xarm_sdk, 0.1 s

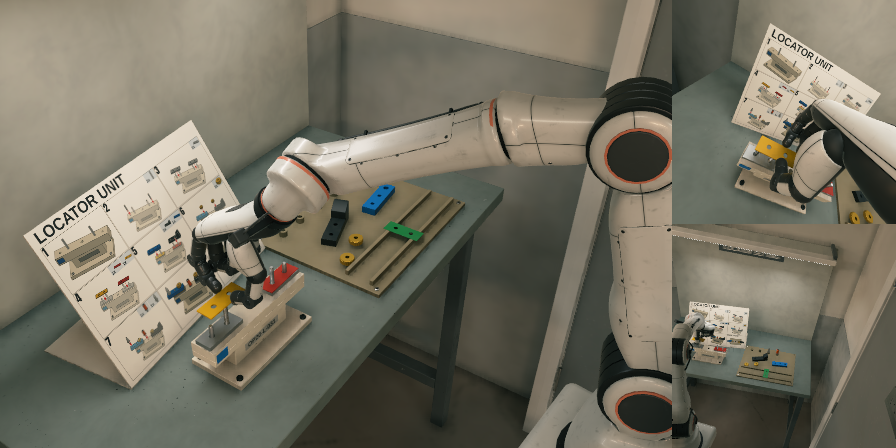R 645 215 133, -1 10 -99, 100 4 -1, 12, tips 24 42 155, 25 87 157, 9 63 93, -15 59 83, -31 58 75. Camera -33 748 882, 52 -62 -58, -76 -65 0
arm.set_servo_cartesian([644.5, 214.7, 132.9, -179.5, -5.9, 92.4])
arm.set_gripper_position(74)
arm.move_thumb(24.2, 42.0, 155.3)
arm.move_index(25.4, 87.2, 157.1)
arm.move_middle(9.4, 63.3, 92.8)
arm.move_ring(-14.5, 59.3, 82.5)
arm.move_little(-30.6, 58.2, 74.8)

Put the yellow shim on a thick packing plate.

arm.set_servo_cartesian([644.6, 227.8, 124.2, -179.5, -6.6, 94.5])
arm.set_gripper_position(0)
arm.move_thumb(25.4, 51.9, 151.2)
arm.move_index(26.4, 78.9, 153.4)
arm.move_middle(9.4, 63.3, 92.7)
arm.move_ring(-14.8, 59.5, 82.4)
arm.move_little(-30.1, 58.2, 75.0)
